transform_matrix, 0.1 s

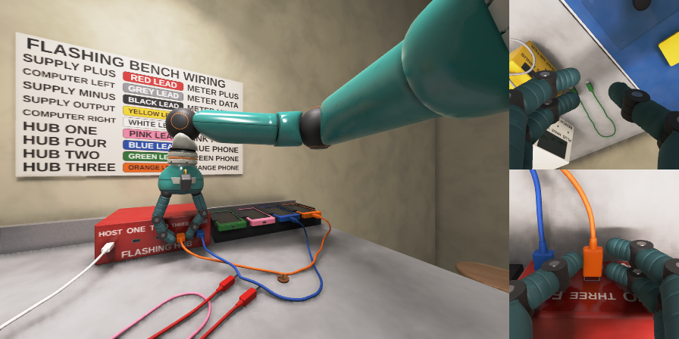R 535 -210 50, 2 3 -100, 25 97 3, 19, tips 0 -18 146, 12 18 146, -12 17 146. L 336 436 235, 19 9 -98, -44 90 0, 24, tips 0 21 146, 12 -20 147, -12 -20 147. Base. Head -45 0. Camera 162 -64 188, 71 -71 0, -71 -71 0
right matrix: -0.969 0.248 0.019 0.535 0.248 0.968 0.026 -0.210 -0.012 0.030 -0.999 0.050; gripper: 0.019; thumb: 0.000 -0.018 0.146; index: 0.012 0.018 0.146; middle: -0.012 0.017 0.146
left matrix: -0.875 -0.445 0.189 0.336 -0.435 0.896 0.092 0.436 -0.210 -0.001 -0.978 0.235; gripper: 0.024; thumb: 0.000 0.021 0.146; index: 0.012 -0.020 0.147; middle: -0.012 -0.020 0.147
base: 0.000 0.000 0.000
head: -0.786 0.000

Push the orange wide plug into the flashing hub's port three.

right matrix: -0.969 0.248 0.019 0.534 0.248 0.968 0.026 -0.210 -0.011 0.030 -0.999 0.050; thumb: 0.000 -0.018 0.145
left index: 0.012 -0.019 0.147
